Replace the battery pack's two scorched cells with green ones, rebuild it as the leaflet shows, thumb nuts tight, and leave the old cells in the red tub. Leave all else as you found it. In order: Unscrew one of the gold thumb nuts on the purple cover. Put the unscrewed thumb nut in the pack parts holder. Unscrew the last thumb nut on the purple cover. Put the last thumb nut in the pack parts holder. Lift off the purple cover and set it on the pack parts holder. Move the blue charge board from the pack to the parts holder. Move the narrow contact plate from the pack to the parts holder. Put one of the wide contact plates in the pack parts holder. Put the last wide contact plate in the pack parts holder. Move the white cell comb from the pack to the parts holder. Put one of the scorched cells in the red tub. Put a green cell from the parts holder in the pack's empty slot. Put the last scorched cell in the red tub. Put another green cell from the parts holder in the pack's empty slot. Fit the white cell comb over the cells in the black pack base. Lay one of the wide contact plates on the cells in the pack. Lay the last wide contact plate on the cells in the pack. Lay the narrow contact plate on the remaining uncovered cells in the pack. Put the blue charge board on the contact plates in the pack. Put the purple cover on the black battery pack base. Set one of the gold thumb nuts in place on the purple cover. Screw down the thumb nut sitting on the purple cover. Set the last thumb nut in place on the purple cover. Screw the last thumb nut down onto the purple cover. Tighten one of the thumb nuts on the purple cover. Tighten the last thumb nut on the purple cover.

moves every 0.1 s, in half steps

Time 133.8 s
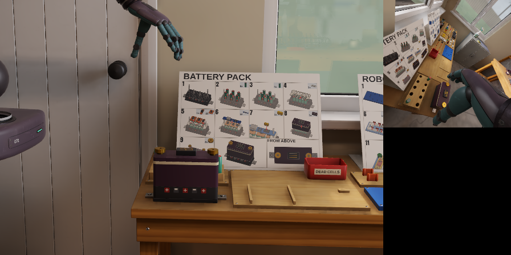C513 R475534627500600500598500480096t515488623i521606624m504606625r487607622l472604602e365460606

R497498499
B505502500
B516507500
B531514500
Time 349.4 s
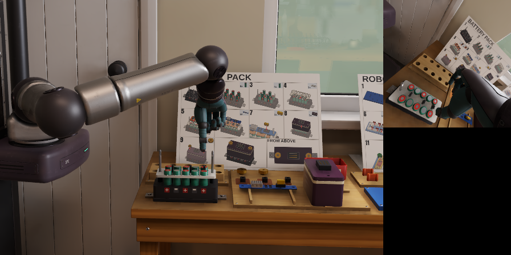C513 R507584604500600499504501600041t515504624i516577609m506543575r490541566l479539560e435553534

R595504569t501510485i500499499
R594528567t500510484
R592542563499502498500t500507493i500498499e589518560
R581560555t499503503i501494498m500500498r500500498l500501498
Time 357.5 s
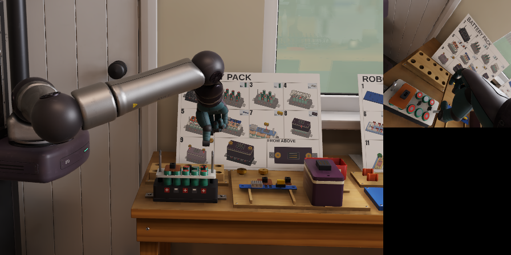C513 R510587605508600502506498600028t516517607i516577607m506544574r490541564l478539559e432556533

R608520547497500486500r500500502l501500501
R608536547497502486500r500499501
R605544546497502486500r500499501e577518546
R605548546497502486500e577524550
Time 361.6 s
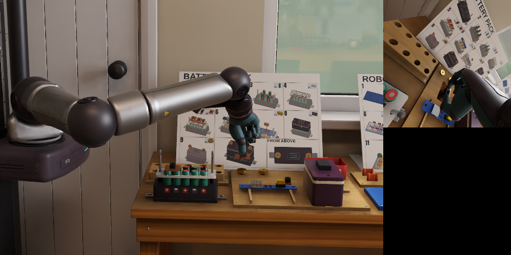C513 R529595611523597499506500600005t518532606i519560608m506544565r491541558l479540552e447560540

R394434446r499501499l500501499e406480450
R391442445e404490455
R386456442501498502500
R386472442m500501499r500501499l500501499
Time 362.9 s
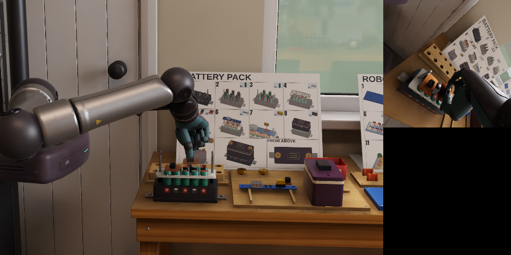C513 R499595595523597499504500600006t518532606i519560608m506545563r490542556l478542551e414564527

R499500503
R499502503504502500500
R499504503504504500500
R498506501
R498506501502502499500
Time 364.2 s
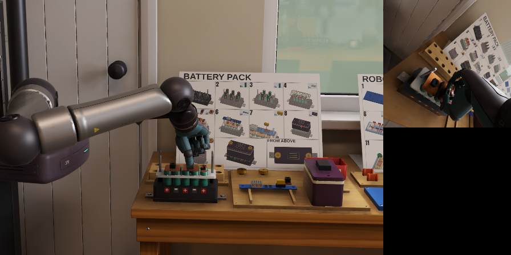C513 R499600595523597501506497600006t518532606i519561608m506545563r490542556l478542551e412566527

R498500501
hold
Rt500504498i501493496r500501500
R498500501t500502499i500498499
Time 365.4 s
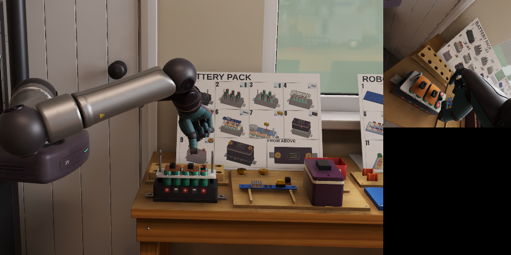C513 R502588596523597501506497600028t516517607i517577607m506544571r490540564l478540556e416562528

R590474539499498492500m500499504l500500502
R610504548498496488500r500500502e601498530
R615522549498496488500l500500501
R615536549498496488500l500500501
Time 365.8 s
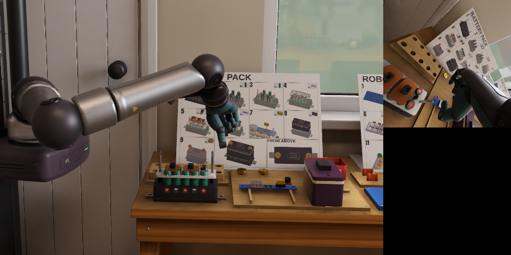C513 R521588604529596501504498600028t516517607i517577607m506543574r490540566l478540558e432559532

R612546547498498488500
R612552547499498487500e589526548
R612554547499498487500
R612554547497496486500l501499501
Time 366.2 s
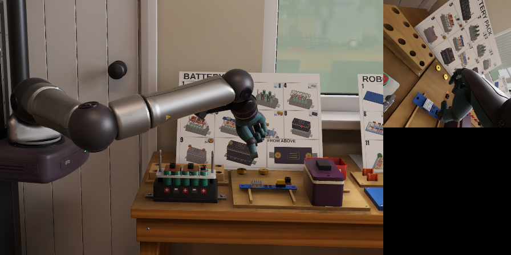C513 R540597612534594501502498600028t516517607i517577607m506543574r490540566l478540559e448562541

R609552546497498486500e582528563
R602548545498498488500e573530564
R591546538498498490500e567532564
R571536531499498492500
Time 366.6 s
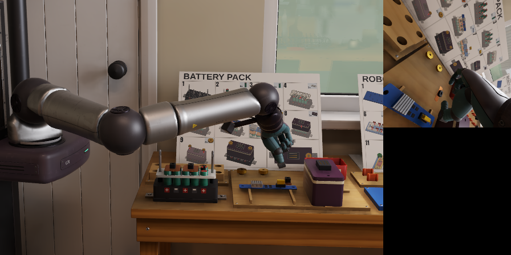C513 R558605619540592500500500600028t516517607i517577607m506543574r490540566l479539560e461567552

R550524520499498492500
R527512509
hold
R501502502
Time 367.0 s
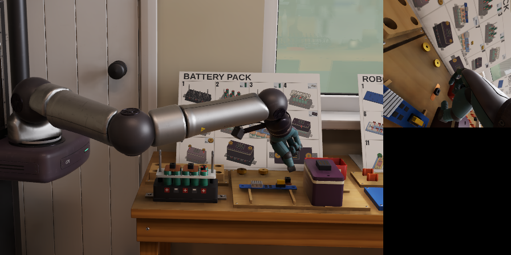C513 R563608621542591500500500600028t516517607i517577607m506543574r490540566l479539560e465568557

R498500501
hold
R497502499499502498500t501506500i500495501
R498516501499504485500
R498532501499508470500i500495500
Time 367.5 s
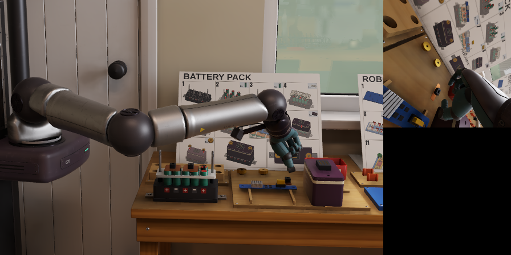C513 R563609621544590499501500600022t517521607i517573608m506543574r490540566l479539560e465569556

R496544501500510460500i501495500
R496542500500510460500i501496500e454548464
R494530502500506472500
Rt500502500
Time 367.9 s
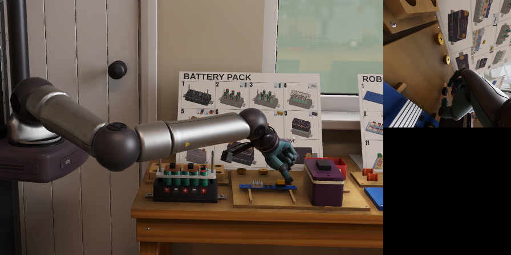C513 R564615621562578496506500600017t517523607i517568608m506543574r490540566l479539560e457576550

R498502501500500494500t500501499i500497499m500500499r500500499l500500499
Rt500502500i500499500m500501500r499500500l500501500
Rt500502499i500497499r500500499
Rt500504500i500495500m500500501r500500501l500500501
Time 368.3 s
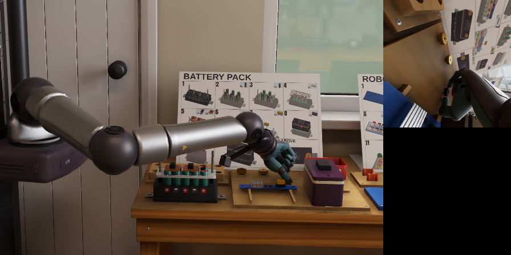C513 R564616621564576496506500600014t517526606i518566607m506544574r490540566l479540559e457577549

Rt500504500
Rt500504500i500496500
Ri501495500
Rt501503500
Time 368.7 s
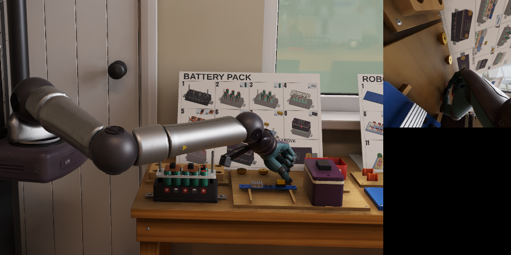C513 R564616621564576496506500600007t517530606i518561608m507543575r490540567l479539560e457577549

Rt500500499i500499499r500500499l500500499
Rt501504498i501497498m500500497r500500497l500500498
Rt501507496i501493496l501500497
R498494501t501508497m500500497r500500497
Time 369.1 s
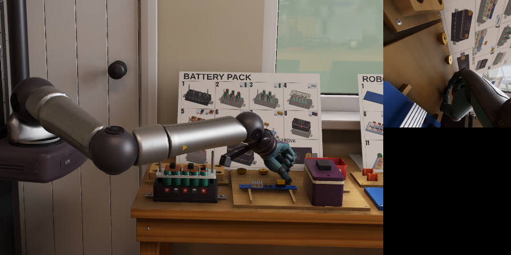C513 R564616621564576496506500600006t518531606i518560608m507544572r490540564l479539558e457577549

R496472500t500509497i501490496m500500497r500500497l501501497
R490446495i502490495m500500497r500500497
R469420486m500500497r500500497l500500498e483460479
R445410474m500500497r500500497l500500498e462456463
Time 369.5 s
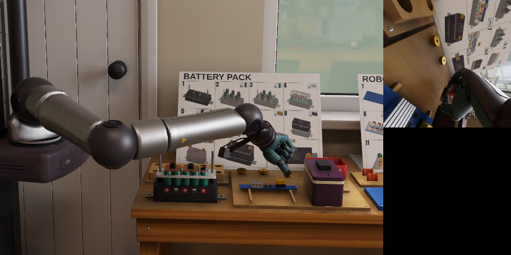C513 R562609621564576496506500600005t518532607i518560608m507544569r490540561l479540555e456572548

R419410462e440458450
R403418453500498500500m500500497r500501497l500501498e423464444
R391430449e407472441
R386440447m500500497l500501498e403480447
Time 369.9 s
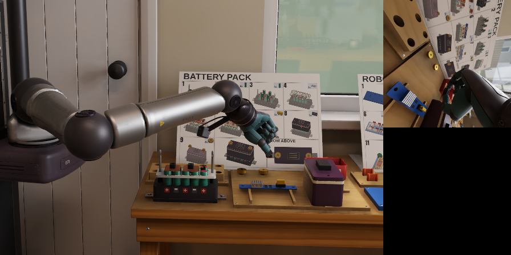C513 R550596614565576496506500600005t518532607i518560608m507544566r490541558l479540553e443566538

R383448446501498502500m500501498r499501499e393488449
R381450445e389492454
R381452445e385496462
R381452445r500502499l500501499e386498470
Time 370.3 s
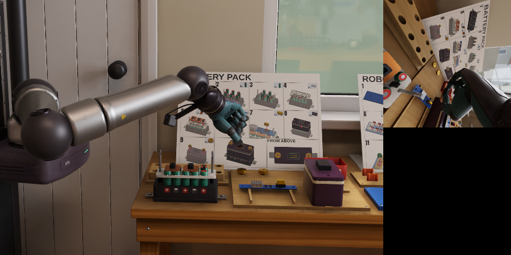C513 R527586604565576497505500600006t518532607i518560608m507545563r490542557l478541551e424564530

R386464447501498502500e386510477
R396488452e394526485
R427528466
R461564483
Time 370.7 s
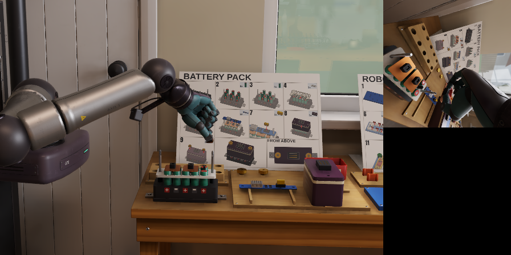C513 R510582595565576497504500600006t518532607i518560608m507545563r490543556l478542550e406567527

R485578495
R496566500
R496538501
hold
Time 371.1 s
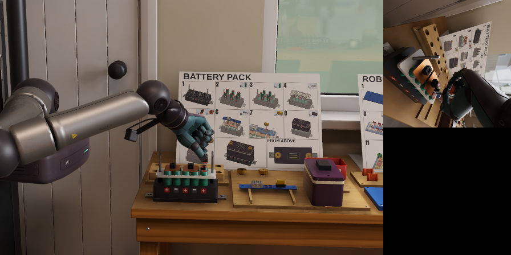C513 R508594594564577498504500600006t518532607i518560608m507545563r490543556l478542550e402573527

R498504501
hold
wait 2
R499502503498496501500
R500504504498494501500e507510502
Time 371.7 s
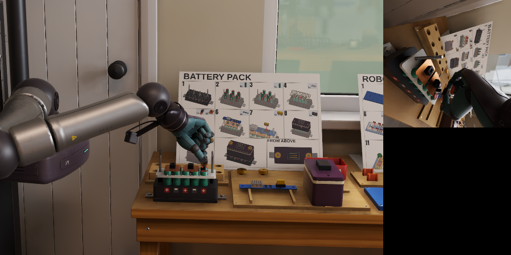C513 R508595594564577498504500600006t518532607i518560608m507545563r490543556l478542550e402573527

R500504504
R499504503
R499508503
R498510501
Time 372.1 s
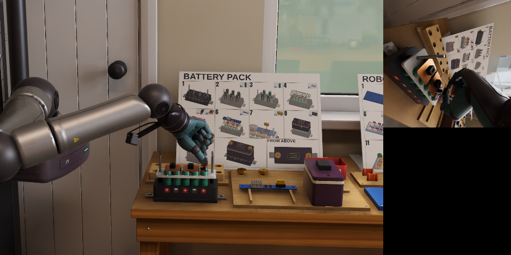C513 R508596595564577499501500600006t518532607i518560608m507545563r490543556l478542550e403575527

R498512501
R498512501
R498512501
R499510503
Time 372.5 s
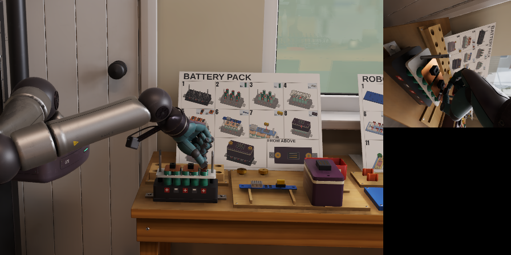C513 R508598595564577499501500600006t518532607i518560608m507545563r490543556l478542550e402576527

hold
R499502503
hold
hold
hold
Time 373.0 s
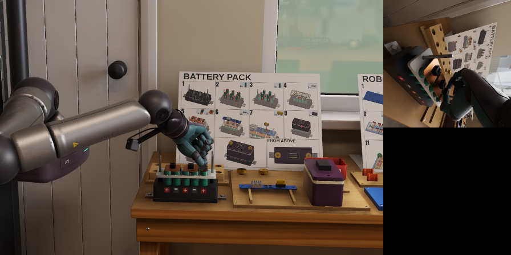C513 R508599595564577499501500600006t518532607i518560608m507545563r490543556l478542550e402576527

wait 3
R499500503t500504498i501494497
R499502503t499500500i500499500
Rt500498500i500502500
R499496503t500495500i500505500
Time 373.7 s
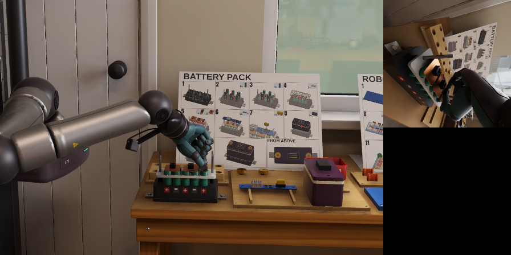C513 R508599595564577499501500600008t517530607i518562608m507545563r490543556l478542550e402576527

R501480502t500492501i499509500m500499503r500499502l500499501
R501462502t500492500i499508499m500500506r500496504l501497503
R498442501t500498499i499504499m500499507r500499505l500498504e509474496
R498432501m500500506r500499503l501499506e511468496
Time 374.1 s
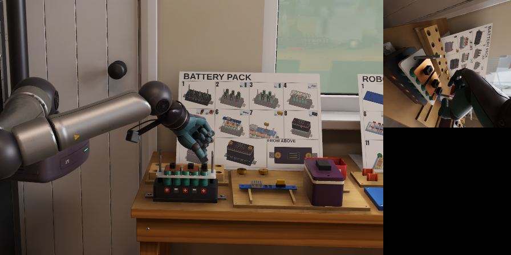C513 R508593595564577499501500600018t517523606i517570607m507544570r490541560l478540554e403573527

R498434501i500499500m500500505r500501504e512470498
R498446501r500500504l501500504
R498466501l500500502
Rr500500502
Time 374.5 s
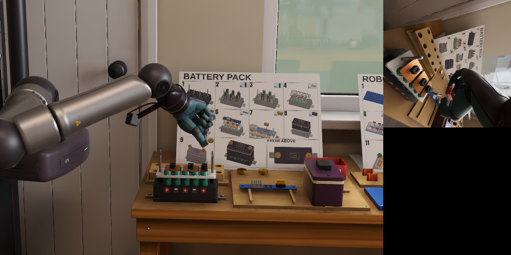C513 R508584595564577499501500600017t517525606i517569607m507544574r490541564l479540559e405569527

hold
Rr500499501l500500501
Rr500499501
hold
Rt500498504i499504506m499500505
Rt500489514i500515515m498505523
Rt501475517i501528516m498523542
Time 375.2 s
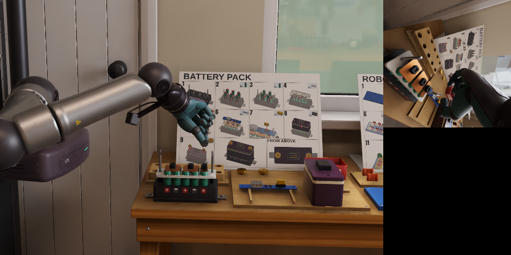C513 R508584595564577499501500600024t518521612i516576616m505544583r490540566l478540560e405568527

Rt501468512i505529509m501554543
Rt498476503i503516501m503553526
Rt497488499i502507499m501538507
Rt497496499i503502500m500516500
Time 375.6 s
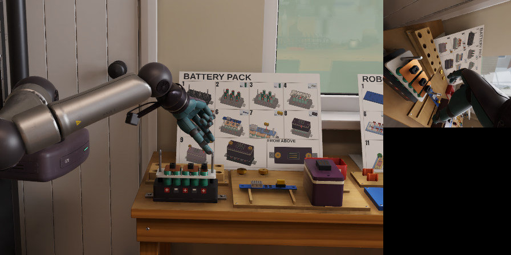C513 R508584595564577499501500600096t516489623i521605624m507599625r490540566l478540560e405568527

hold
hold
Rm500501500
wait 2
R517508506500500511500t500516501i500486501m500488500
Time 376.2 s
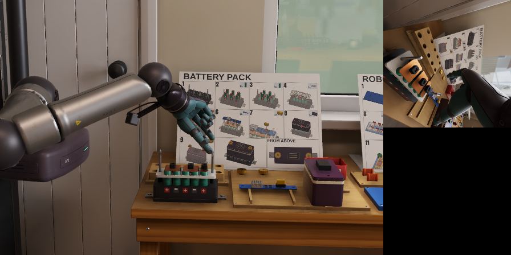C513 R508584595564577499501500600096t515489623i523605625m506606625r490540566l478540560e405568527

R537518512500500522500
R556528517499500532500t500514501i500488500m500489500
R565534520502502538500t500512500i500489500m500488500e610466518
R570536521501502542500t500507500i500489500m500488500
